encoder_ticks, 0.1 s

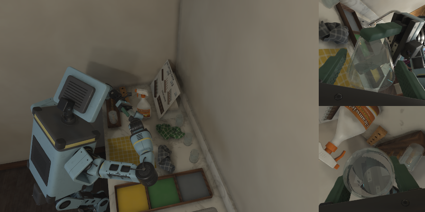R joints 139 61 -104 129 -90 29 140, 474 -103 216, 44 74 -50, -71 -6 -71, 57. L joints 108 32 -82 105 -38 27 -11, 462 -86 221, -8 -99 -15, -70 -5 71, 80. Torso joints 424. Base. Camera -114 -1002 1396, 47 52 -71, 75 -66 1
3628,2740,864,3516,1029,2381,3645,57,3278,2408,1120,3238,1617,2350,1923,80,424,0,0,2048

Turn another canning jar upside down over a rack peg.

3628,2740,865,3516,1030,2380,3644,51,3279,2407,1118,3238,1615,2347,1925,80,424,0,0,2048
